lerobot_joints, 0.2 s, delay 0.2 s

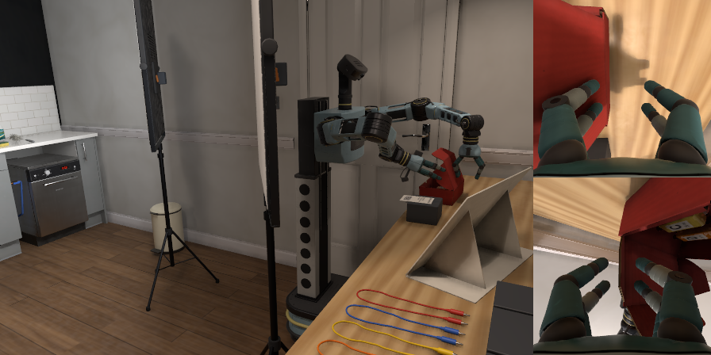R joints 105 35 -124 137 9 -73 8, 476 -39 957, 86 29 -41, -40 89 -21, 35, tips 19 -26 131, 19 25 131, -19 25 131, -19 -26 131. L joints 103 11 -110 59 -70 81 41, 579 73 936, 0 0 -100, 100 -5 0, 58, tips 18 37 131, 19 -37 131, -19 -37 131, -19 37 131. Torso joints 653. Base. Camera 710 -1806 1392, -50 83 -25, 86 51 -4
{"right_j1.pos": 105.1, "right_j2.pos": 34.8, "right_j3.pos": -124.3, "right_j4.pos": 136.9, "right_j5.pos": 8.5, "right_j6.pos": -73.0, "right_j7.pos": 8.3, "right_grip.pos": 31, "right_thumb_x.pos": 18.7, "right_thumb_y.pos": -25.6, "right_thumb_z.pos": 131.4, "right_index_x.pos": 18.6, "right_index_y.pos": 25.4, "right_index_z.pos": 131.2, "right_middle_x.pos": -18.6, "right_middle_y.pos": 25.2, "right_middle_z.pos": 131.1, "right_ring_x.pos": -18.6, "right_ring_y.pos": -25.8, "right_ring_z.pos": 131.3, "left_j1.pos": 102.8, "left_j2.pos": 11.4, "left_j3.pos": -110.4, "left_j4.pos": 59.3, "left_j5.pos": -70.3, "left_j6.pos": 81.4, "left_j7.pos": 41.3, "left_grip.pos": 52, "left_thumb_x.pos": 18.3, "left_thumb_y.pos": 36.7, "left_thumb_z.pos": 131.3, "left_index_x.pos": 18.6, "left_index_y.pos": -37.5, "left_index_z.pos": 131.0, "left_middle_x.pos": -18.6, "left_middle_y.pos": -36.8, "left_middle_z.pos": 131.3, "left_ring_x.pos": -18.6, "left_ring_y.pos": 37.0, "left_ring_z.pos": 131.4, "t1.pos": 653.1, "forward.pos": 0.0, "left.pos": 0.0, "turn_left.pos": 0.0}

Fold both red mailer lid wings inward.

{"right_j1.pos": 105.1, "right_j2.pos": 34.8, "right_j3.pos": -124.3, "right_j4.pos": 136.9, "right_j5.pos": 8.6, "right_j6.pos": -73.1, "right_j7.pos": 8.3, "right_grip.pos": 17, "right_thumb_x.pos": 18.7, "right_thumb_y.pos": -15.5, "right_thumb_z.pos": 131.4, "right_index_x.pos": 18.6, "right_index_y.pos": 17.5, "right_index_z.pos": 131.2, "right_middle_x.pos": -18.6, "right_middle_y.pos": 17.3, "right_middle_z.pos": 131.1, "right_ring_x.pos": -18.6, "right_ring_y.pos": -16.2, "right_ring_z.pos": 131.4, "left_j1.pos": 102.8, "left_j2.pos": 11.5, "left_j3.pos": -110.4, "left_j4.pos": 59.3, "left_j5.pos": -70.3, "left_j6.pos": 81.4, "left_j7.pos": 41.3, "left_grip.pos": 53, "left_thumb_x.pos": 18.3, "left_thumb_y.pos": 36.9, "left_thumb_z.pos": 130.5, "left_index_x.pos": 18.6, "left_index_y.pos": -39.0, "left_index_z.pos": 131.2, "left_middle_x.pos": -18.6, "left_middle_y.pos": -37.1, "left_middle_z.pos": 131.3, "left_ring_x.pos": -18.6, "left_ring_y.pos": 36.8, "left_ring_z.pos": 131.4, "t1.pos": 653.2, "forward.pos": 0.2, "left.pos": 0.1, "turn_left.pos": 0.0}
